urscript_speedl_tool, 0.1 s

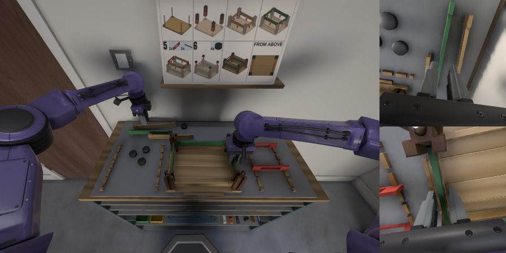R 184 513 298, 0 100 0, -100 0 0, 24. L -223 481 495, 0 100 0, 1 0 100, 20. Base. Camera 592, 0 72 69, 100 0 0

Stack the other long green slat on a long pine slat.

speedl(in_tool([-0.004, 0.000, -0.036, 0.00, 0.00, 0.00]), a=5) # right
rq_move(191) # right
speedl(in_tool([0.000, 0.000, 0.000, 0.00, 0.00, 0.00]), a=5) # left
rq_move(200) # left
set_base([0.000, 0.000, 0.00])
